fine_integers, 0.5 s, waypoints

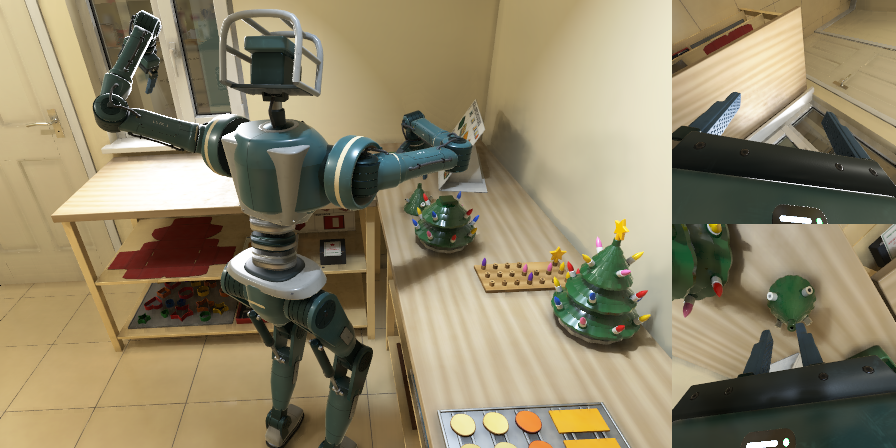R 572 -163 157, 17 -7 -98, 1 100 -7, 32. L 83 632 538, 5 64 -77, -2 77 64, 110. Base. Camera -808 -734 835, 71 49 -51, 54 -84 -5
57176,-16350,15703,39,29714,-1111,3226,8323,63194,53824,-71,29037,10538,11000,0,0,0

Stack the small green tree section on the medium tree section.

59453,-15467,13754,1184,29680,-149,3226,8316,63187,53826,-73,29036,10538,11000,-8,0,0
